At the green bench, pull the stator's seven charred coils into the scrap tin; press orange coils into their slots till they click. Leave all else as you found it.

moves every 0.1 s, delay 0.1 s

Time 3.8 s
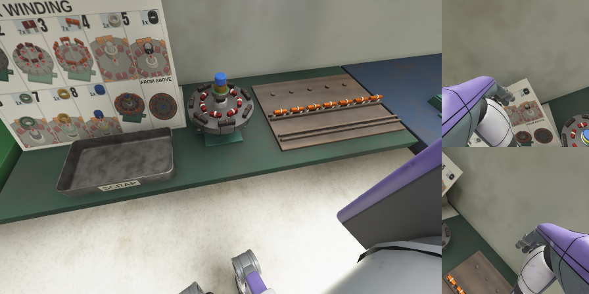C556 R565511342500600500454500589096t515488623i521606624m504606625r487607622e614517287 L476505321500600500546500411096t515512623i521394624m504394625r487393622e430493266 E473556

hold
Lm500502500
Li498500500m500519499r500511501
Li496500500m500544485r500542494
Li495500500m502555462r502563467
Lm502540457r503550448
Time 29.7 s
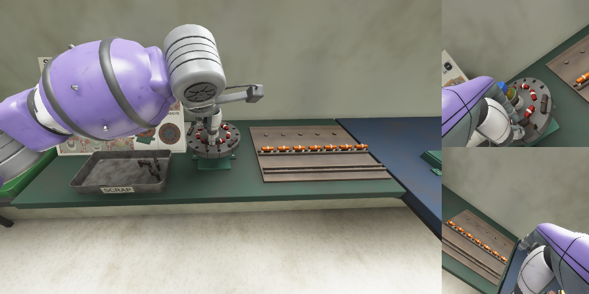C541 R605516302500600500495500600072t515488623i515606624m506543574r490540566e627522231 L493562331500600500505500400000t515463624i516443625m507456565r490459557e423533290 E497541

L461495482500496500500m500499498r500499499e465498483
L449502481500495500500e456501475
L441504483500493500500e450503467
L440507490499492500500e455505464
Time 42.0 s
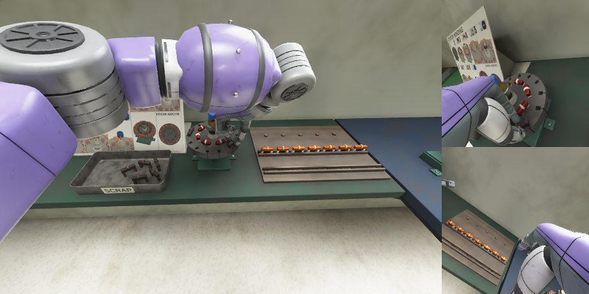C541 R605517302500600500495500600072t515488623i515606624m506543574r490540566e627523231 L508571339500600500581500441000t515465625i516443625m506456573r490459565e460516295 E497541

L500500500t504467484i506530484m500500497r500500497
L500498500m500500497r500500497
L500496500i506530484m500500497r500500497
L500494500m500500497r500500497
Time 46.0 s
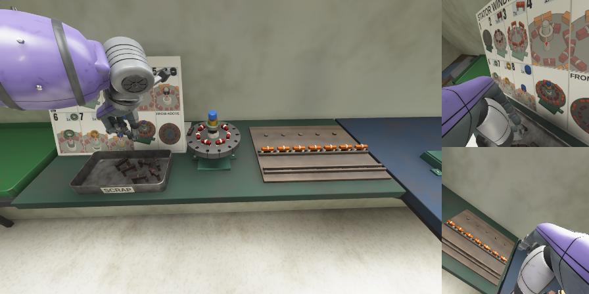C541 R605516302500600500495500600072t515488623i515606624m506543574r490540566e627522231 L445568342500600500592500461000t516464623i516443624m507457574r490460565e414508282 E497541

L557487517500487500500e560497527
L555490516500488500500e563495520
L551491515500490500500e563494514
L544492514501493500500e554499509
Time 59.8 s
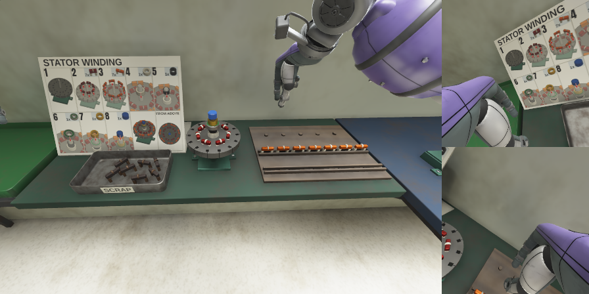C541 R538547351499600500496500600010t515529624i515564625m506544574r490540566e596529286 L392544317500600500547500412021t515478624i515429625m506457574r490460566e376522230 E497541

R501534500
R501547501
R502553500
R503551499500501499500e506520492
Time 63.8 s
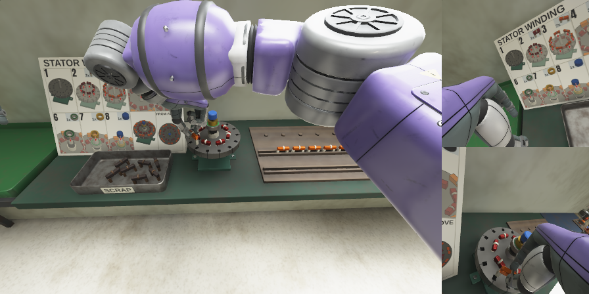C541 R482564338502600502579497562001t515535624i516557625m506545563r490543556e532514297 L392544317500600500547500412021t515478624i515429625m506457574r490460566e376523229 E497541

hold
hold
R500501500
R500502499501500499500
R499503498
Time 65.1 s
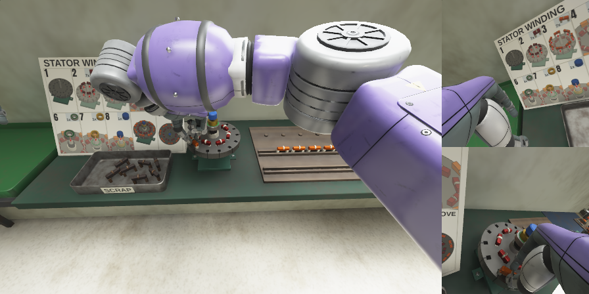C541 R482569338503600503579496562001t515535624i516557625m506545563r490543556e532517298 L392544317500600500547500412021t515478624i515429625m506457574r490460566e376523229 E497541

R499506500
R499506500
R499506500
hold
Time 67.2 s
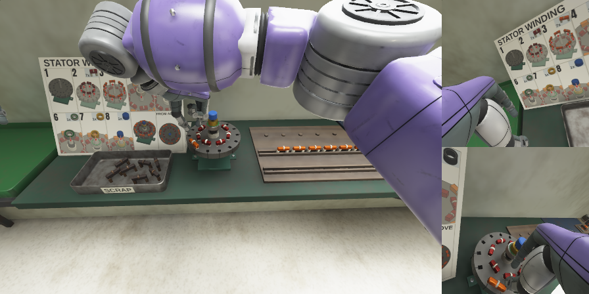C541 R486553338503600503572496569008t515531624i516563625m506544565r490542559e538507296 L392544317500600500547500412021t515478624i515429625m506457574r490460566e376523229 E497541

R557488500499480500500m500500505r500499505e573473492
R565508501498478501500m500500503r500500504e582497492
R566519504498476501500t500499501m500500502
R565526509498475500500m500500502r500500502
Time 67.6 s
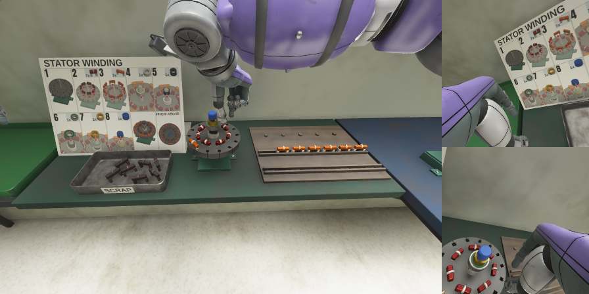C541 R515555339501600502542498591009t515529624i515564626m506543571r490540565e572502292 L392544317500600500547500412021t515478624i515429625m506457574r490460566e376523229 E497541

R563527513499476500500m500500502
R560528515499477500500m500500502
R557529517499478500500m500500502
R551531519499481500500
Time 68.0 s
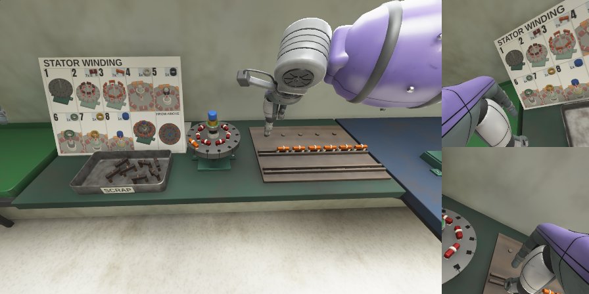C541 R540568346501600501509499600009t515529625i515564626m507543573r490540566e599515281 L392544317500600500547500412021t515478624i515429625m506457574r490460566e376523229 E497541

R544533519499485500500e527521479
R528531513500491500500e514514488
R513525506500496500500
R504515502
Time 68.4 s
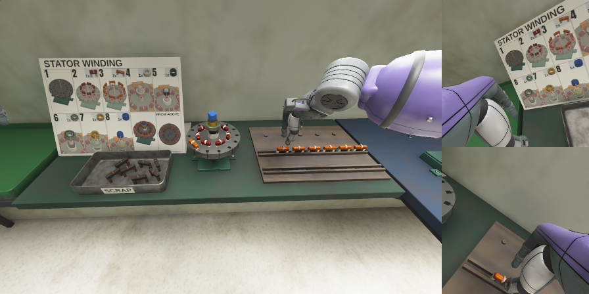C541 R550579351501600500497500600009t515529625i515564626m507543574r490540566e607522275 L392545317500600500547500412021t515478624i515429625m506457574r490460566e376523229 E497541

hold
hold
hold
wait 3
R500499500
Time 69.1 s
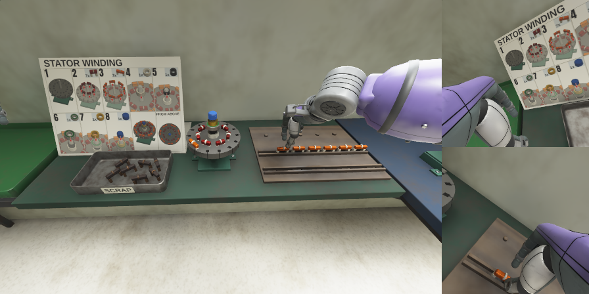C541 R551580351501600500497500600009t515529625i515564626m507543574r490540566e607522275 L392544317500600500547500412021t515478624i515429625m506457574r490460566e376523229 E497541

hold
hold
hold
R499506500500499501500
R499511501
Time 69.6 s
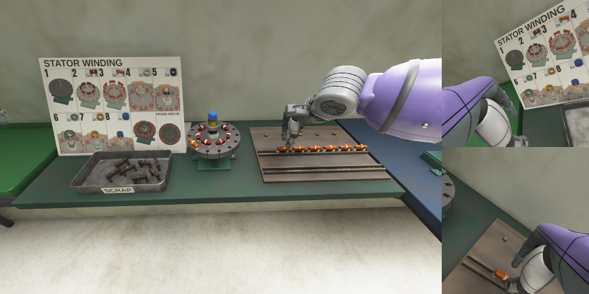C541 R551580351500600500497500600009t515529625i515564626m507543574r490540566e607523275 L392544317500600500547500412021t515478624i515429625m506457574r490460566e376523229 E497541

R500514501500499500500
R500513501t500504500i500497500
R500509500t500506500i500495500
R499505500t500506500i500494500
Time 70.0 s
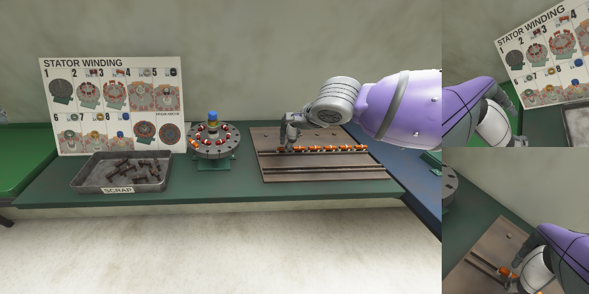C541 R551586351500600500495500600007t515531625i515562626m507543574r490540566e607525276 L392544317500600500547500412021t515478624i515429625m506457574r490460566e376523229 E497541

Rt500506500i501494500
Rt500504500
Rt501507498i501493498r500500499
R500500500t501513495i502487495m500500497r500500497
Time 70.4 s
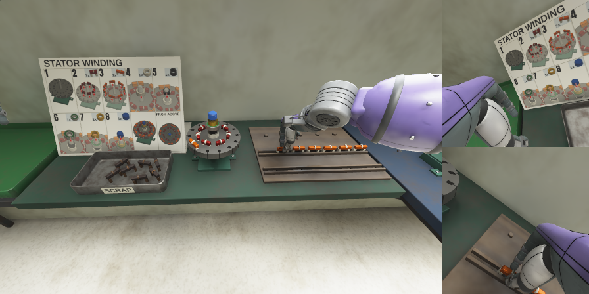C541 R550587351500600500495500600001t515535625i516559626m507543574r490540566e607525276 L392544317500600500547500412021t515478624i515429625m506457574r490460566e376523229 E497541

R500494500t502518493i503482492
R500485501t502517493i503483493m500500497r500500497
R498473501501503500500t502518493i503482493m500500497r500500497e498487501
R495465501501508500500m500500497e493482504
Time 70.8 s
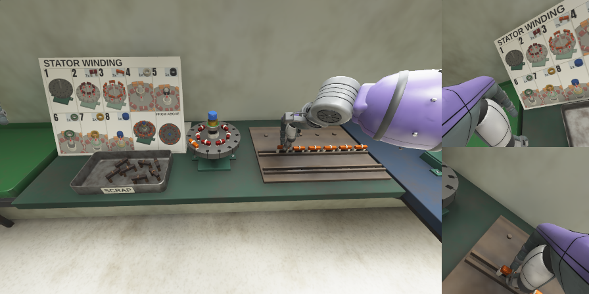C541 R550581352500600500497500600000t515536624i516557625m507544570r490540562e606523276 L392544317500600500547500412021t515478624i515429625m506457574r490460566e376523229 E497541

R486464501500518500500t502518494m500500497r500500497
R477469502500527500500
R472479503500531499500m500500497r500501497
R470485503501532499500e455486530
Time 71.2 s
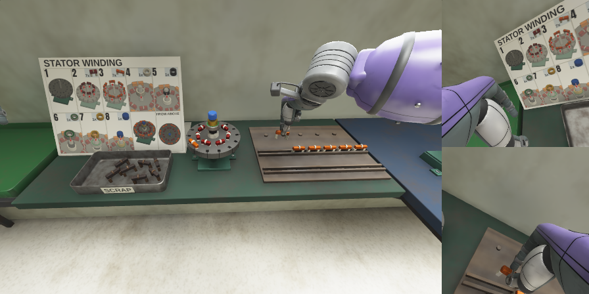C541 R542567352500600501531499595000t515536624i516557626m507544567r490541559e596515284 L392544317500600500547500412021t515478624i515429625m506457574r490460566e376522229 E497541

R470490502501533499500e451488528
R472493501501532499500m500501497r500501498e451492524
R471493501500532499500e448494521
R471493501500532499500e444495518
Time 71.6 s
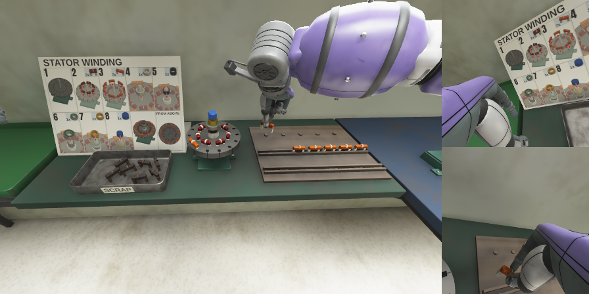C541 R531564353501600502568498574000t515536624i516557626m507544564r490542556e575511294 L392544317500600500547500412021t515478624i515429625m506457574r490460566e376522229 E497541

R468494502500532499500e438491513
R467494502500531499500e436490507
R468494502501526499500e440495503
R471497501501520499500e450502499
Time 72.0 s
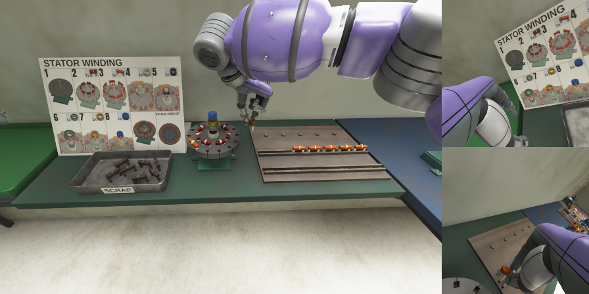C541 R517561353503600501594497535000t515536624i516557626m507545563r490542556e548508298 L392544317500600500547500412021t515478624i515429625m506457574r490460566e376522229 E497541

R482506500501511500500
R492512500
R499509500
R500504500
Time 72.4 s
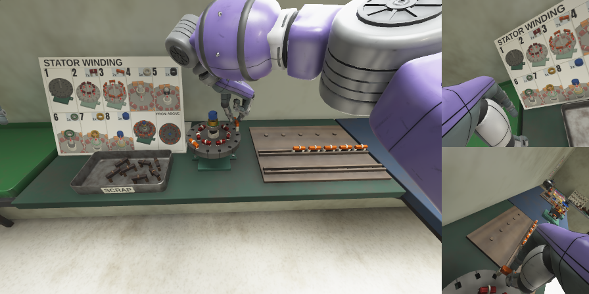C541 R511564353503600501598497521000t515536624i516557626m507545563r490542556e541511298 L392544317500600500547500412021t515478624i515429625m506457574r490460566e376522229 E497541

hold
hold
hold
R501501501499498500500
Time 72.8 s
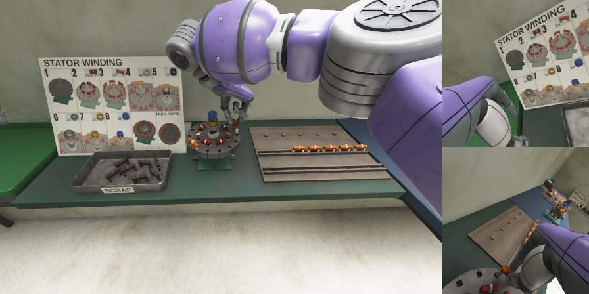C541 R511564353503600501597497522000t515536624i516557626m507545563r490542556e541511298 L392544317500600500547500412021t515478624i515429625m506457574r490460566e376522229 E497541

R502502501499497501500
R501504500
R500505500
R500506500
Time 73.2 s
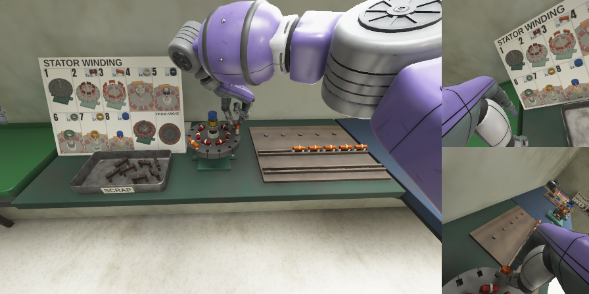C541 R511566354502600501597498524000t515536624i516557626m507545563r490542556e542512299 L392544317500600500547500412021t515478624i515429625m506457574r490460566e376522229 E497541

R500506500
R500506500
R500506500
R500506500
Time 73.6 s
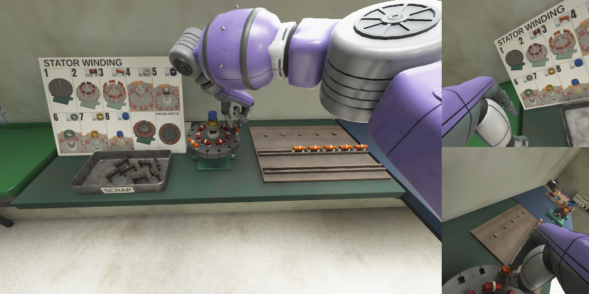C541 R511569354502600501597498524000t515536624i516557626m507545563r490542556e542513299 L392544317500600500547500412021t515478624i515429625m506457574r490460566e376522229 E497541

R501506500
R501505500
R500505500
R500507500
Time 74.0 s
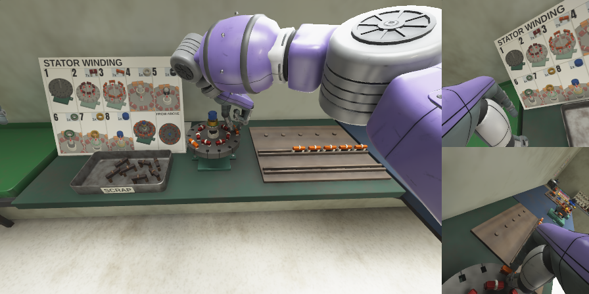C541 R511570354502600501597498524000t515536624i516557626m507545563r490542556e542514299 L392544317500600500547500412021t515478624i515429625m506457574r490460566e376523230 E497541

hold
R500500501
hold
R500501500
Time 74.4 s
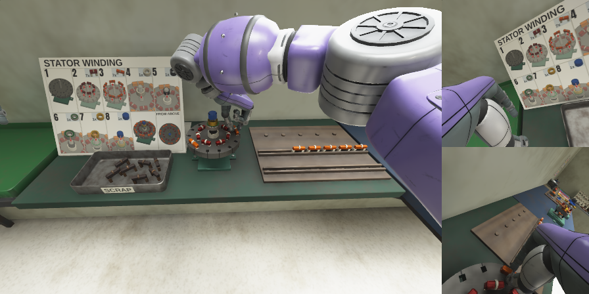C541 R511570354502600501597498524000t515536624i516557626m507545563r490542556e542514299 L392544317500600500547500412021t515478624i515429625m506457574r490460566e376523230 E497541

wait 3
R500500501t502514495i502486495r500501500
R501499501t501505499i501495499
Rt500499500i500501500r500499500
R500499501t500499500i500501500r500499500
R500497501t500499500i500502500
R500494500t500502500i500499500
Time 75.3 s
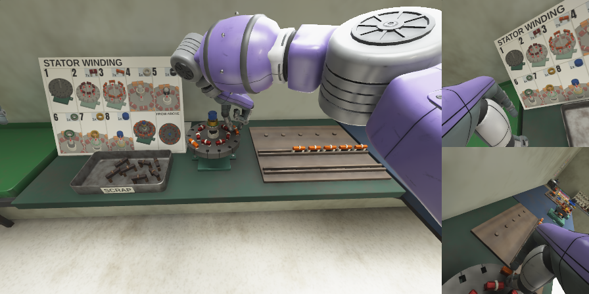C541 R511569354502600501597498524004t514533625i516559626m507545563r490542556e542514299 L392544317500600500547500412021t515478624i515429625m506457574r490460566e376522229 E497541

R502488499t500498500i499502500
R507485499500498500500t501495499i499505499m500500502r500499503
R520490500500491500500m500499507r500499505
R532498500500483500500t501497500m500500505r500500507
